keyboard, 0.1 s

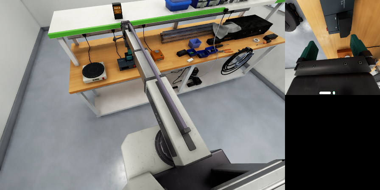R -118 580 836, 0 100 0, -30 0 95, 94. Base. Camera 1582, 0 84 54, 100 0 0

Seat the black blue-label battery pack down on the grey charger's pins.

> d2 s5
